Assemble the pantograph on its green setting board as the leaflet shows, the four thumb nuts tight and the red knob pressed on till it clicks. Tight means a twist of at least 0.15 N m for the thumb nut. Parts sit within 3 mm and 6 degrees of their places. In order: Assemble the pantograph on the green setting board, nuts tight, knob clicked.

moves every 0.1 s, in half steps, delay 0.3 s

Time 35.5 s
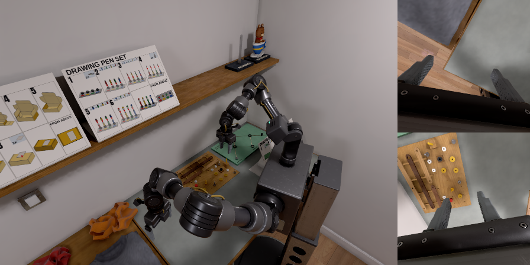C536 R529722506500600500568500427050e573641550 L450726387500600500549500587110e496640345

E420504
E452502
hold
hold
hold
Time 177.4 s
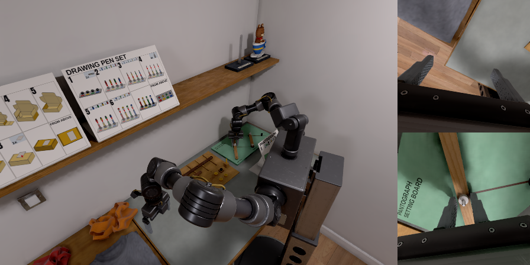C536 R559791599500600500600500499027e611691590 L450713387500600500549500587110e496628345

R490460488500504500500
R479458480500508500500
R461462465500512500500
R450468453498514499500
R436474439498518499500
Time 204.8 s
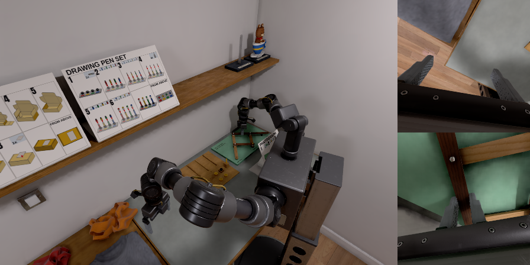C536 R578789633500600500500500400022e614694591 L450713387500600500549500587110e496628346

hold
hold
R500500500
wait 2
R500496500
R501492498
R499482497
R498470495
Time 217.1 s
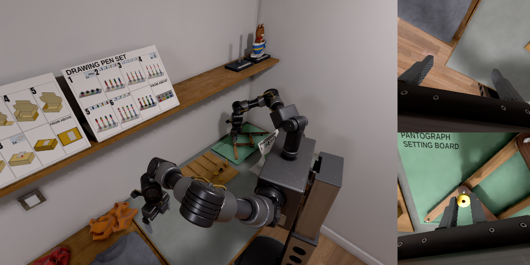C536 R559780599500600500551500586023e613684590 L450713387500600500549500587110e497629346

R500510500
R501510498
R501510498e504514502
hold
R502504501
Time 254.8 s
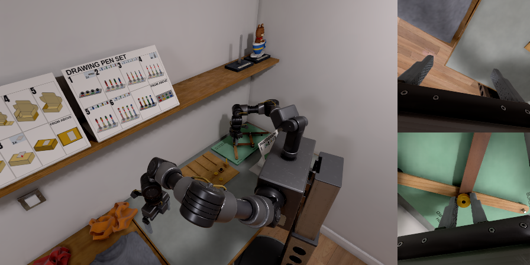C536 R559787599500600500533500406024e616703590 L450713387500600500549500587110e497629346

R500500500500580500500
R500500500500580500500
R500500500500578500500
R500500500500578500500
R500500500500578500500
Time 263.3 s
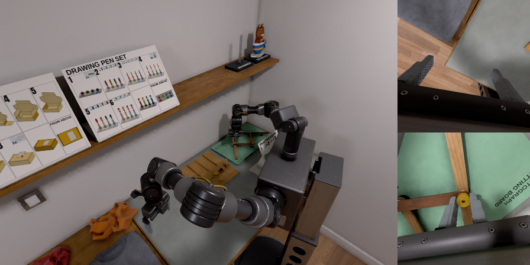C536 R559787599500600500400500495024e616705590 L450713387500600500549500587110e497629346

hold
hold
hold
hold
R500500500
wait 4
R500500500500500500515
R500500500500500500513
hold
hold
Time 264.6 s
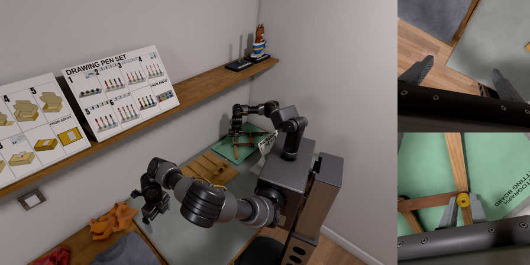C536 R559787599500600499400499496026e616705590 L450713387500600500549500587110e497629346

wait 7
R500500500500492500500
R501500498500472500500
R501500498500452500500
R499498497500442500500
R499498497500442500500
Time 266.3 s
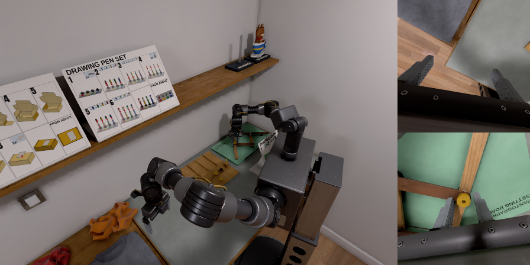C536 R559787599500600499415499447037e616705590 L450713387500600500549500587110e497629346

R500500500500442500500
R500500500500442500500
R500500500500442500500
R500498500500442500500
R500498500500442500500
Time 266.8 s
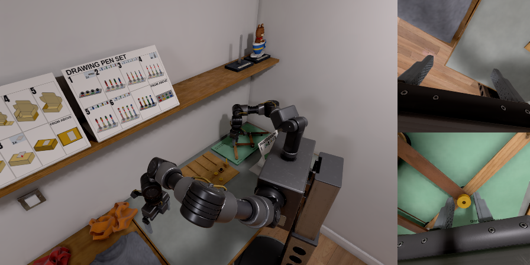C536 R559787598500600499450499413037e616704590 L450713387500600500549500587110e497629346

R500500500500450500500
R500500500500470500500
R500500500
hold
hold
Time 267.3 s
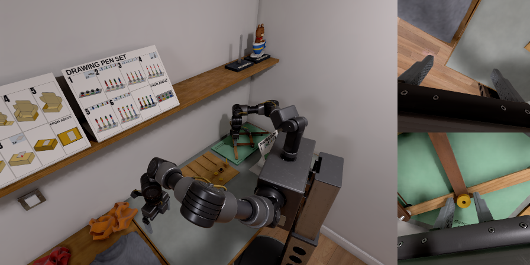C536 R559787599501600499494499400037e616704590 L450713387500600500549500587110e497629346

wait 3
R500500500500500500495
hold
hold
R500500500500500500495
hold
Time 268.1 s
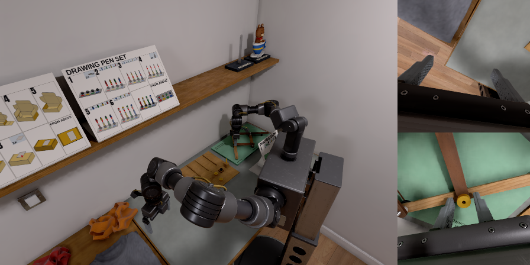C536 R559787599501600499496499400032e616704590 L450713387500600500549500587110e497629346

R500500500500500500495
hold
R500500500500500500495
hold
hold
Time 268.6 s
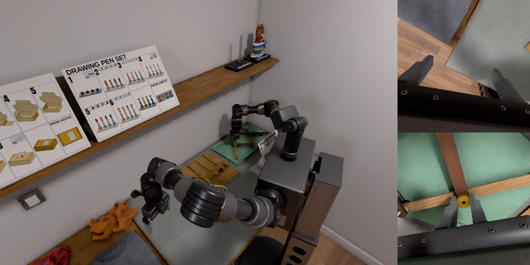C536 R559787599501600499496499400023e616704590 L450713387500600500549500587110e497629346

hold
R501500498500500500504
hold
hold
R500500500
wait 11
R500500500500512500500
R500500500500542500500
R500500500500572500500
R501500498500586500500
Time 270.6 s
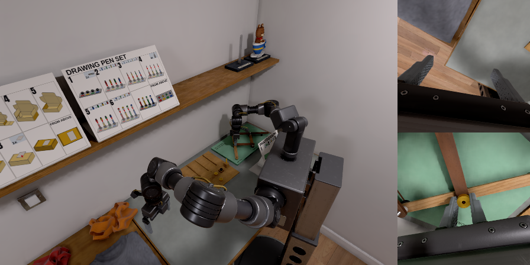C536 R559787599501600499496499400023e616704590 L450713387500600500549500587110e497629346

R500500500500588500500
R500500500500588500500
R500500500500590500500
R500500500500588500500
R500500500500588500500
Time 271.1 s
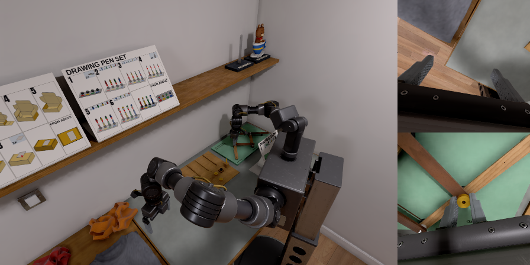C536 R559787599500600499439500421023e616706590 L450713387500600500549500587110e497629346

R500500500500576500500
R500500500500546500500
hold
hold
R500500500500500500514
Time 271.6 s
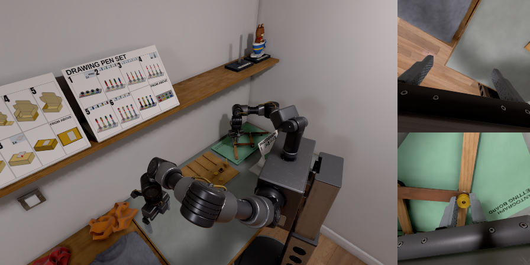C536 R559787599500600499402500479023e616707590 L450713387500600500549500587110e497629346

hold
hold
hold
hold
hold
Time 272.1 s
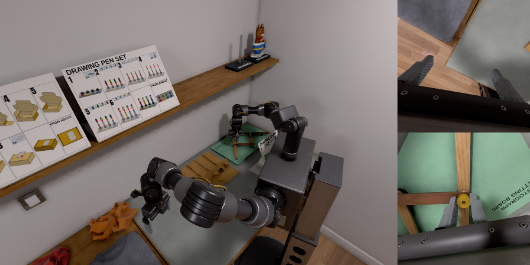C536 R559787599500600499402500482036e616707590 L450713387500600500549500587110e497629346

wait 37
R500500500500516500500e499490502
R500500500500526500500
R501500503500522500500
hold
hold
hold
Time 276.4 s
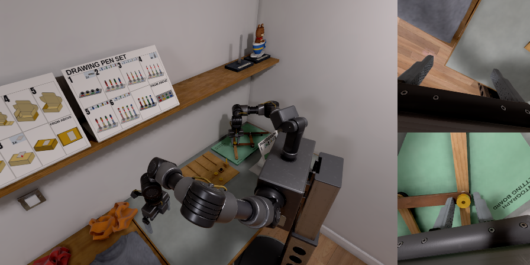C536 R559787599500600499400500492037e616706590 L450713387500600500549500587110e497630346

R500500500500500500495
hold
hold
R501500498500500500495
hold
R500500500500500500495
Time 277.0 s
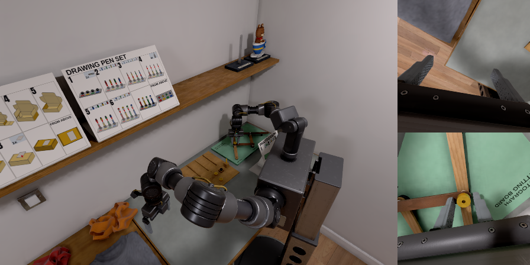C536 R559787599500600499400500494032e616706590 L450713387500600500549500587110e497630346

hold
R500500500500500500495
hold
R500500500500500500495
hold
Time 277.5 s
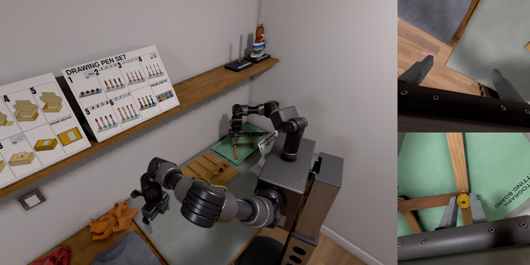C536 R559787599500600499400500494023e616706590 L450713387500600500549500587110e497630346

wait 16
R499500502500502500500
hold
hold
hold
R499500502499500502515
R499500502499500502514
hold
hold
hold
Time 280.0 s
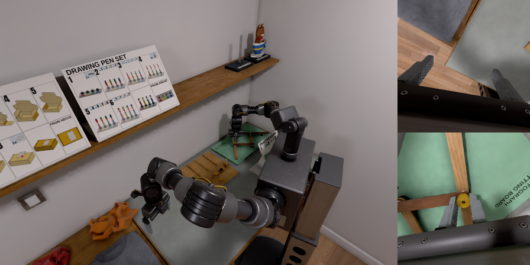C536 R559787599500600498400500495023e616706590 L450713387500600500549500587110e497630346

hold
hold
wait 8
R502496496503486499500
R500494496503472499500e497484501
R500494496503458499500e495472502
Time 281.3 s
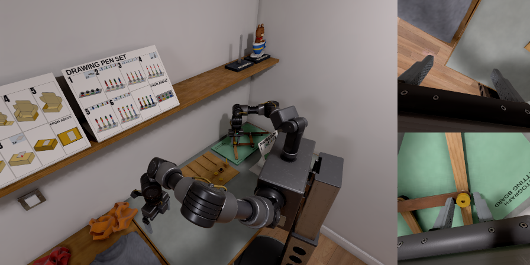C536 R559787599499600498400499495037e616706590 L450713387500600500549500587110e497630346

R499496497500446500500e495464502
R501500498500424500500e494462504
R500500500500404500500
R502498501500392500500e495470502
R500496500500388500500
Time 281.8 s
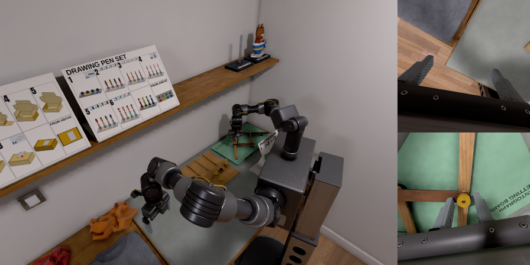C536 R559786598500600500407500464037e615699591 L450713387500600500549500587110e497629346

R500498500500390500500e494476499
R500502500500390500500
R500500500500388500500
R500500500500388500500
R500500500500390500500e496488500
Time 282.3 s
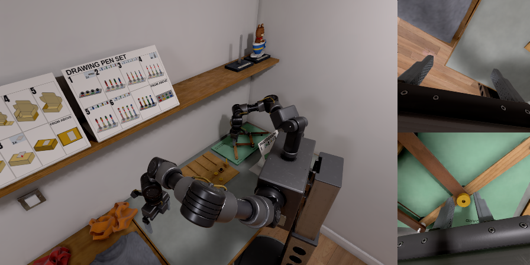C536 R559786598500600500470500404037e614694591 L450713387500600500549500587110e497629346

R500500500500388500500
R500500500500388500500
R500500500500388500500
R500498500500388500500
R502498501500388500500
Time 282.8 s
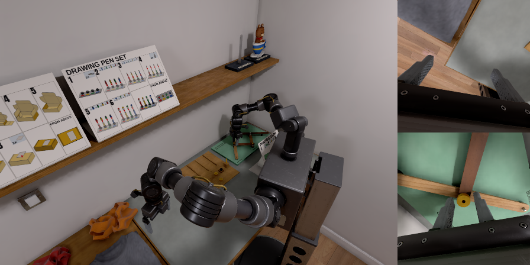C536 R559786598500600500560500420037e613692591 L450713387500600500549500587110e497629346

R502500501500390500500
R500500500500390500500
R498500499500388500500e496486500
R498500499500392500500
R500500500499410502500
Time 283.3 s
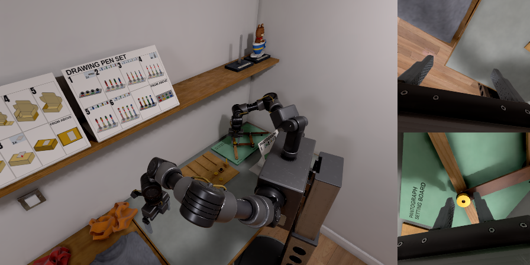C536 R559786599500600500600500501037e613691591 L450713387500600500549500587110e497629346

R500500500499434502500
R502500501500462500500
hold
hold
hold
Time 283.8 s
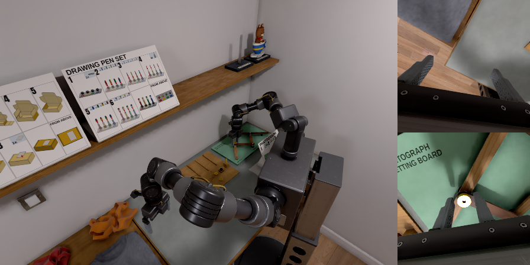C536 R559786599500600500573500569037e612689590 L450713387500600500549500587110e497629346

R500498500500500500495
hold
R500500500500500500495
R501500498500500500495
R501500498500500500495
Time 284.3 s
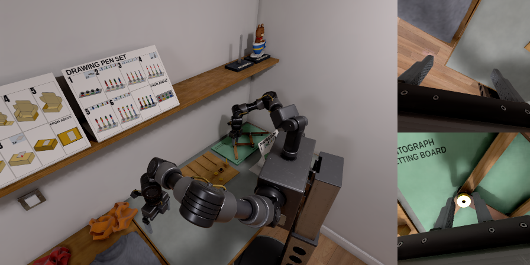C536 R559786599500600500570500571032e612689590 L450713387500600500549500587110e497629346

R500500500500500500495
R500500500500500500495
hold
R500500500500500500495
hold
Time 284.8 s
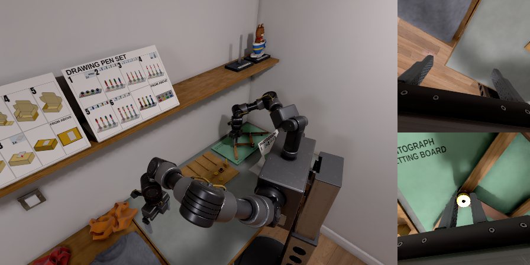C536 R559786599500600500570500571024e612689590 L450713387500600500549500587110e497629346

hold
hold
R500500500502500501504
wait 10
R500500500500508500500
R500500500500520500500
R500500500500530500500
R500500500500534500500
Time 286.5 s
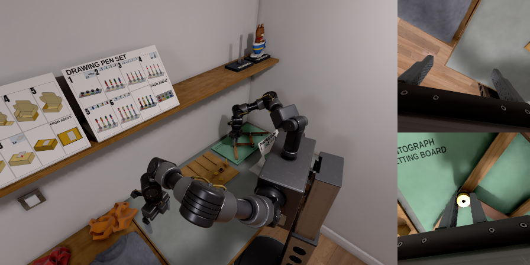C536 R559786599500600500571500571024e612689590 L450713387500600500549500587110e497629346

R500500500500534500500
R500500500500534500500
R500500500500534500500
R500500500500534500500
R500500500500534500500
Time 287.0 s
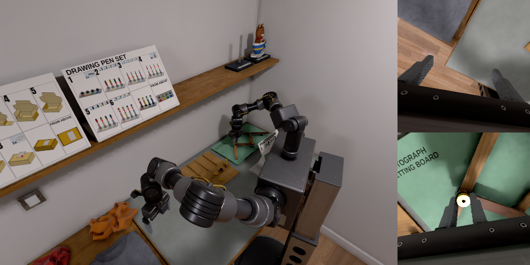C536 R559786599500600500586500551024e613690590 L450713387500600500549500587110e497629346

R500500500500534500500
R500500500499534502500
R500500500499534502500
R500500500500536500500
R500500500500536500500
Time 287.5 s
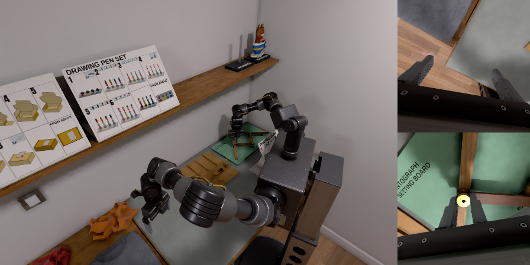C536 R559786599500600500597500524024e613691591 L450713387500600500549500587110e497629346

R500500500500534500500
R500500500500534500500
R500500500500534500500
R500500500500534500500
R500500500500526500500
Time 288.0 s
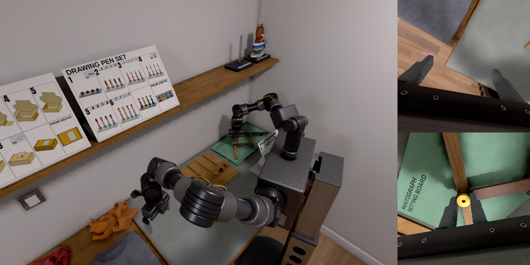C536 R559786599500600500600500495024e614692591 L450713387500600500549500587110e497629346

R500500500500514500500
hold
hold
R500500500500506500500
R500500500500530500500
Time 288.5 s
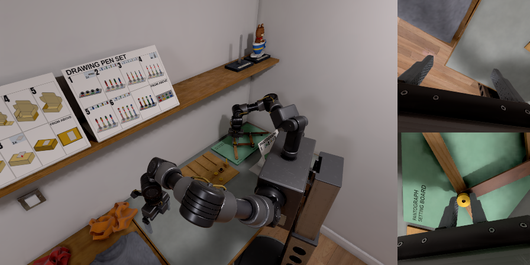C536 R559786599500600500597500475024e614693591 L450713387500600500549500587110e497629346

R500500500500558500500
R500500500500576500500
R500500500500580500500
R500500500500582500500
R500500500500580500500
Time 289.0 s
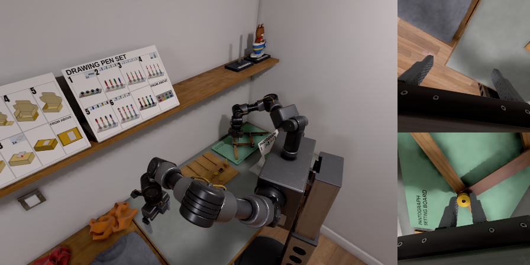C536 R559787599500600500587500451024e614694591 L450713387500600500549500587110e497629346

R502500501500580500500
R502500501499580502500
R502500501500582500500
R500500500500582500500
R500500500500580500500
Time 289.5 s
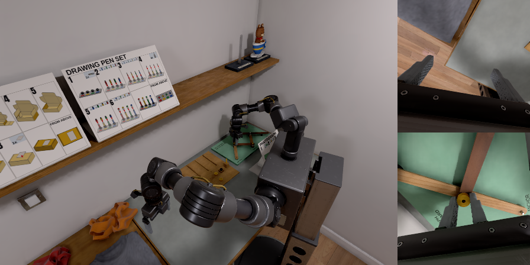C536 R559787599500600500538500407024e615696591 L450713387500600500549500587110e497629346

R500500500500580500500
R500500500500580500500
R500500500500580500500
R500500500500580500500
R500500500500580500500
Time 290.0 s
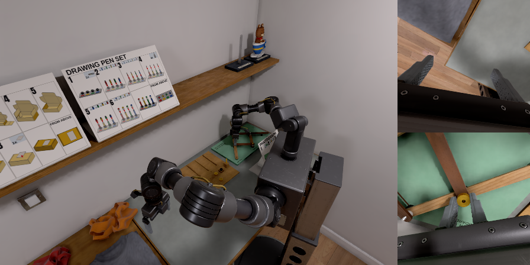C536 R559787599500600500471500404024e615698591 L450713387500600500549500587110e497629346

R500500500500580500500
R500500500500576500500
R500500500500552500500
hold
hold
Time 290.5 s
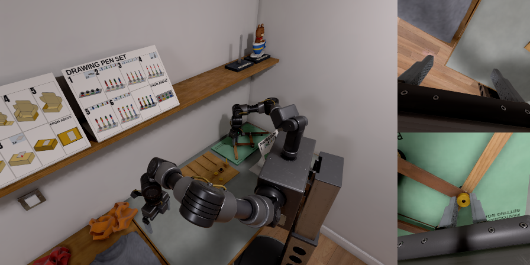C536 R559787599500600500417500444024e615700590 L450713387500600500549500587110e497629346

hold
R500500500500500500515
R500500500500500500514
hold
hold
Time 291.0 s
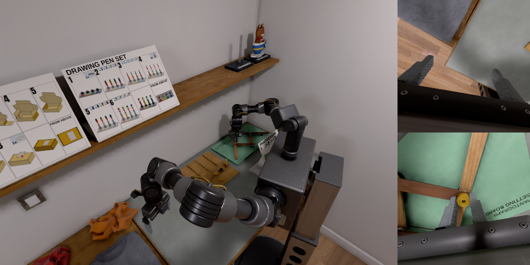C536 R559787599500600500409500458024e615701590 L450713387500600500549500587110e497629346

hold
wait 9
R500500500500486500500
R500500500500462500500
R500500500500442500500
R501498498500432500500
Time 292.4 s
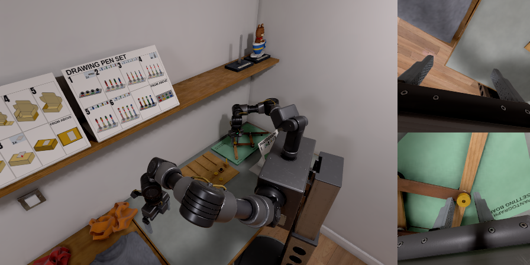C536 R559787599500600500411500455038e615701590 L450713387500600500549500587110e497629346

R501498498500430500500
R500500500500430500500
R500500500500432500500
R500500500500432500500
R500500500500432500500
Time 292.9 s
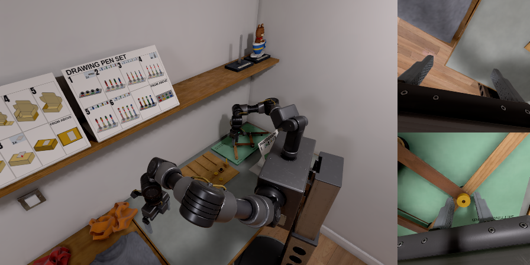C536 R559787598500600500446500416038e616700591 L450713387500600500549500587110e497629346

R502500501500432500500
R502500501500430500500
R500498500500430500500
R500500500500432500500
R500500500502432501500
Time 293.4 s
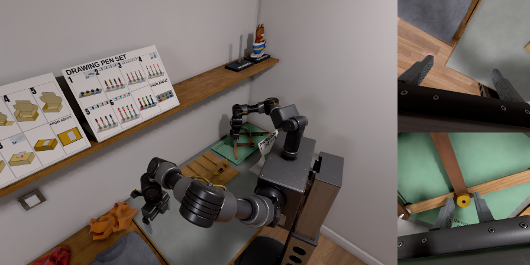C536 R559787599500600500501500400038e616700591 L450713387500600500549500587110e497629346

R501500498500432500500
R500500500500432500500
R500500500500432500500
R500500500500430500500
R500498500500432500500
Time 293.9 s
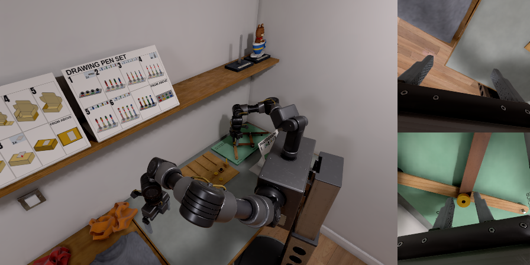C536 R559787599500600500556500417038e616699591 L450713387500600500549500587110e497629346

R500498500500432500500
R500500500500432500500
R500500500500430500500
R500500500500430500500
R498500499500432500500
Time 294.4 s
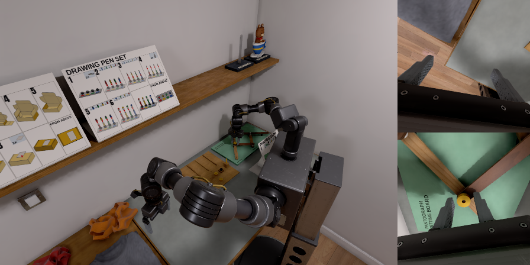C536 R559787599500600500592500461038e615699591 L450713387500600500549500587110e497629346

R500500500500432500500
R500500500500432500500
R500500500500432500500
R501500498500446500500
R500500500502470501500
